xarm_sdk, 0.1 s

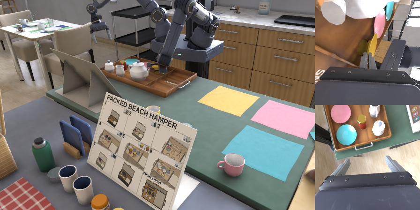R 385 -472 184, 7 43 -90, 98 -18 0, 109. L 328 14 64, -56 -61 -56, -38 -40 83, 3. Base. Camera 1545 1008 711, -66 -56 -51, -63 77 -3
right.set_servo_cartesian([385.5, -471.9, 183.8, -179.7, -25.6, 79.8])
right.set_gripper_position(840)
left.set_servo_cartesian([327.9, 14.0, 64.2, 123.7, -0.4, -43.1])
left.set_gripper_position(25)
base.move(0.0, 0.0, 0.0)

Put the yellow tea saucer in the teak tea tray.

right.set_servo_cartesian([385.5, -471.8, 183.9, -179.7, -25.5, 79.8])
left.set_servo_cartesian([328.8, 14.2, 62.6, 123.6, -0.4, -43.1])
left.set_gripper_position(3)
base.move(0.1, 0.1, 0.0)
